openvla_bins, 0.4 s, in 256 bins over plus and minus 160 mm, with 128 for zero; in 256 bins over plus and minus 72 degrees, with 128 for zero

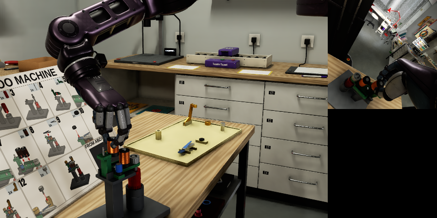R -92 55 654, 1 97 24, 79 14 -60, 13, tips 13 26 104, 20 52 105, 5 50 105, -8 35 48, -18 35 44. Base. Camera 402, 0 -96 -27

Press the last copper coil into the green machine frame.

128 132 129 128 128 129 1 128 128 128 128 128 128 128 128 128 128 128 128 128 128 128 128 128 128
